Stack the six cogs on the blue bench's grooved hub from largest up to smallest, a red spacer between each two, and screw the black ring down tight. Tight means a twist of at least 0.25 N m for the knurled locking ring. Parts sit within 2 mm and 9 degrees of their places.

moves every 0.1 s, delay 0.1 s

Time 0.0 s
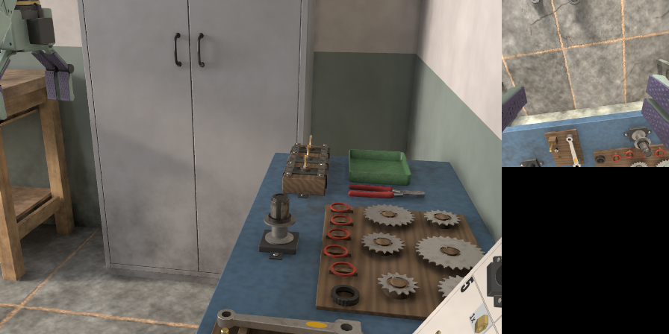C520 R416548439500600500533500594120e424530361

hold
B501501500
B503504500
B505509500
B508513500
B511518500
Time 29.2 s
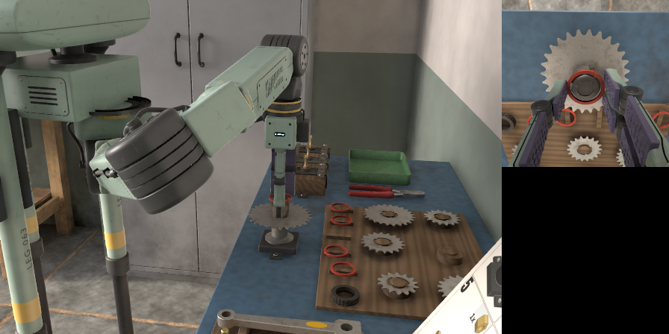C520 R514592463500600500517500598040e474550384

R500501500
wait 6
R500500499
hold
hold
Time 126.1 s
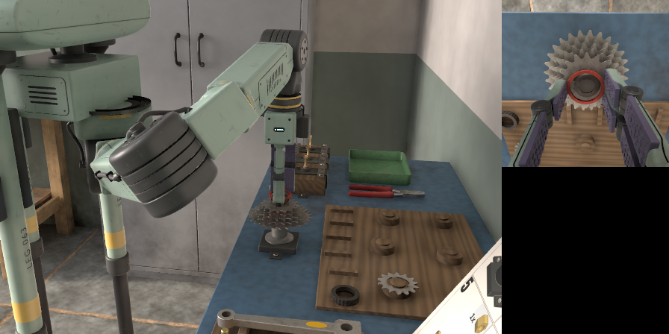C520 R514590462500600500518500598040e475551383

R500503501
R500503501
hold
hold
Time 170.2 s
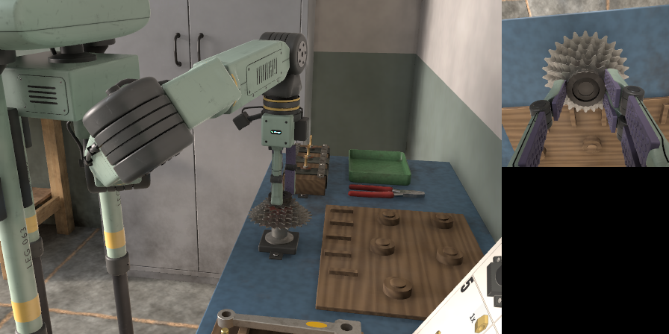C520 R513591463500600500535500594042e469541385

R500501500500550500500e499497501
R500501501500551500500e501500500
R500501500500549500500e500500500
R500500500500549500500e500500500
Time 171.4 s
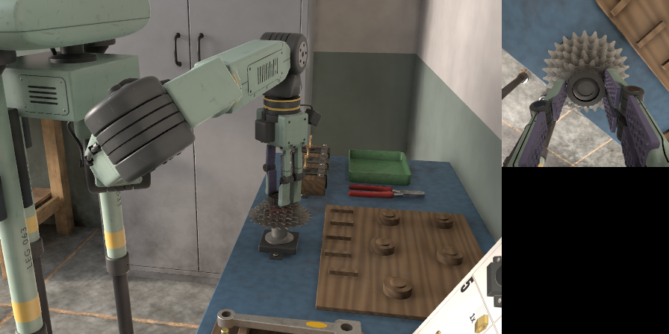C520 R513591463500600500549500413042e469541385

R500500499500550500500e499498500
R500500499500550500500e499499500
R500500499500550500500e501503499
R500500499500549500500e502505499
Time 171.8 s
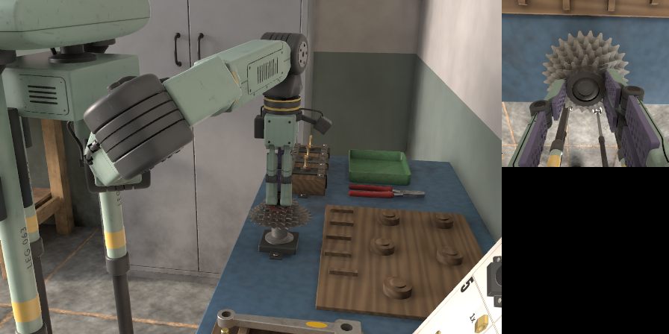C520 R514591463500600500466500406042e469541385

R500500500500550500500e498498500
R500500500500549500500e498497500
R499500500500549500500e500501499
R499500500500549500500e497497501
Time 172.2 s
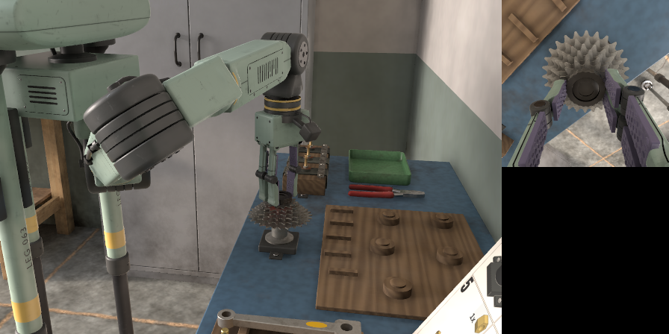C520 R514591463500600500410500456042e469541385

R499500500500549500500
R499500500500547500500e493489503
R499500500500529500500e501502499
R499500501500510500500
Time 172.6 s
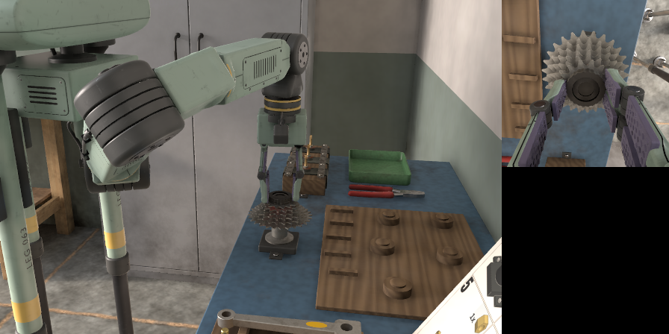C520 R514591463500600500401500514042e466537386

hold
hold
R499500501500499500514
R499500501500499500512
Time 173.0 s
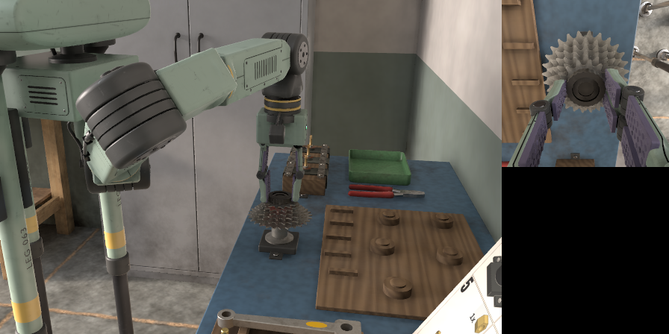C520 R513591463500600500402500518043e467537386

hold
hold
hold
hold
R501500499500478500500
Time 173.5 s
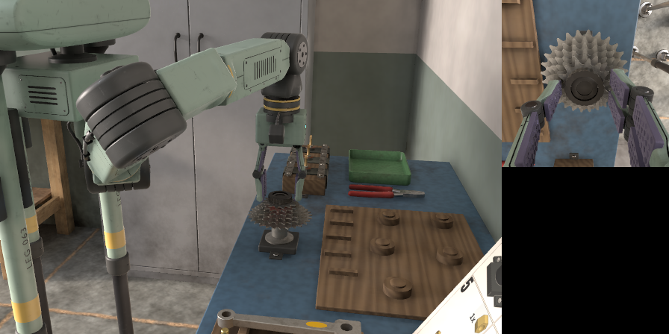C520 R513591463500600500401500517054e467537386

R501500499500455500500e518529493
R500501500500448500500
R500501501500447500500e515522497
R500500501500447500500e507510499
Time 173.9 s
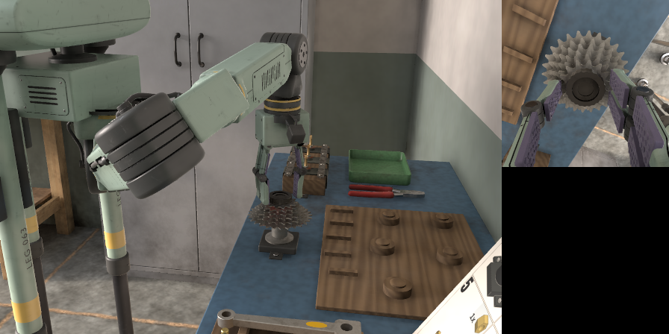C520 R513591463500600500411500455054e474549384

R499500500500447500500e502503500
R500500500500447500500e499498500
R500500500500448500500e502502500
R500500500500446500500e503505500
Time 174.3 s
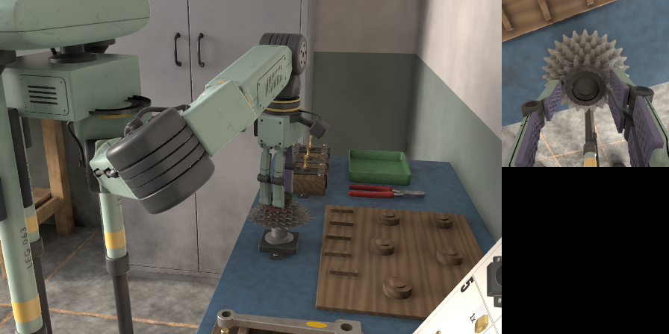C520 R513591463500600500471500404054e475550384

R500500499500447500500e499500500
R500500499500447500500e497497500
R500500500500447500500e499498500
R500500500500447500500e500500500
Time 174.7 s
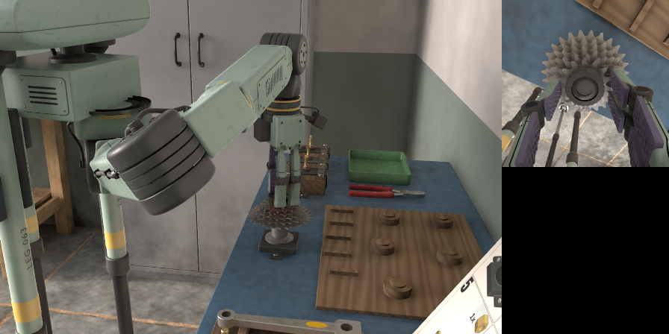C520 R513591463500600500550500413054e475550384

R500500500500447500500e499498500
R500500500500446500500e498497500
R500500501500447500500e500499500
R500500501500447500500e501501500
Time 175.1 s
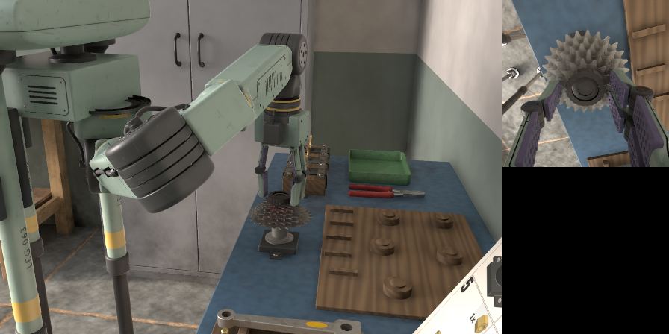C520 R513591463500600500597500477054e474549384

R500500500500448500500e499499500
R500500500500447500500e502503500
R500499500500447500500e503504500
R500500500500447500500e500500500
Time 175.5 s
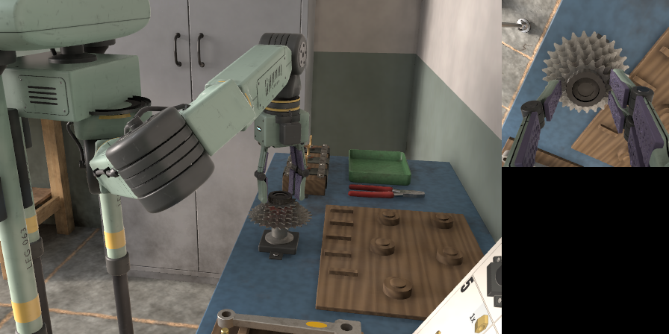C520 R513591463500600500583500555054e475550384

R500500499500448500500e498498500
R500500499500447500500e499499500
R501500500500446500500e501500501
R500500501500446500500e499497501
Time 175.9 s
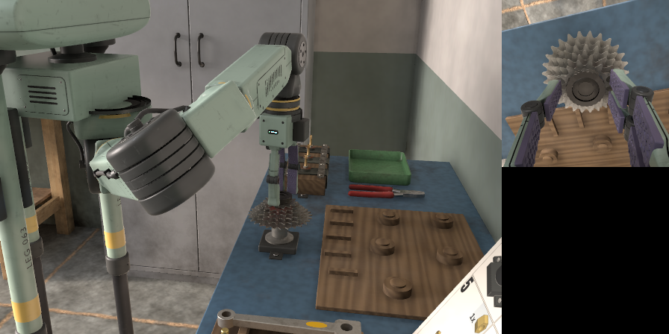C520 R513591463500600500518500598054e475550383

R500500500500446500500e502502501
R500500500500448500500e504505500
R500500500500450500500e509513500
R500501500500462500500
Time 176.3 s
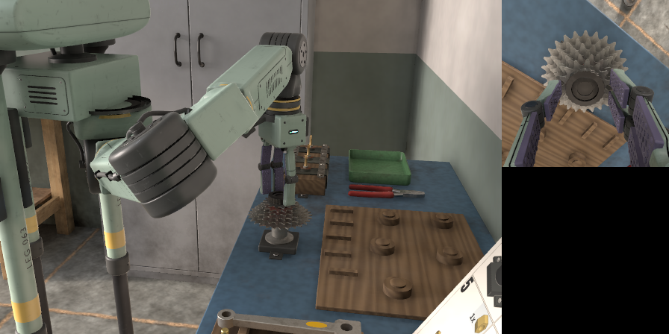C520 R513591463500600500441500581054e477553383

R500502500500477500500
R500501500500488500500
hold
hold
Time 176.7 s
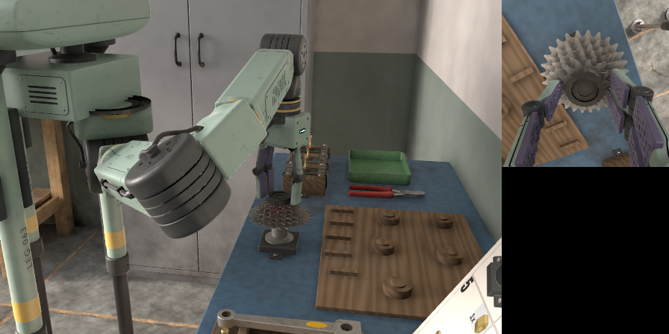C520 R513591463500600501419500558054e479557383

R500500500499501500478
hold
R500500500500500500500
hold
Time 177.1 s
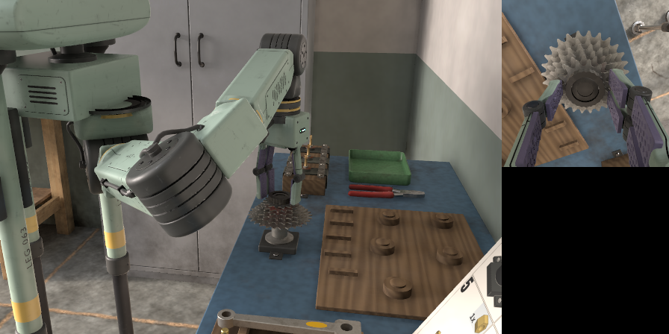C520 R513591463500600500419500559045e479557384

hold
hold
hold
hold
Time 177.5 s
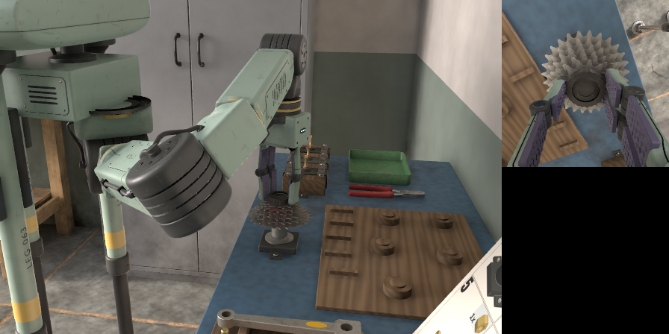C520 R514591463500600500419500559042e479557384

hold
hold
R499500501500508500500
R499500500500518500500
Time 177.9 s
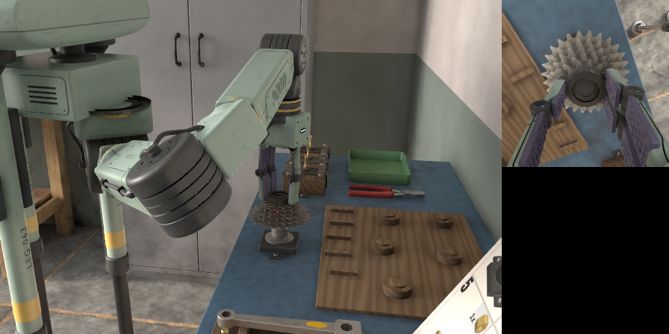C520 R514591463500600500420500560042e479556384

R499500500500531500500e486479500
R499500500500543500500
R499500501500549500500
R499500501500550500500
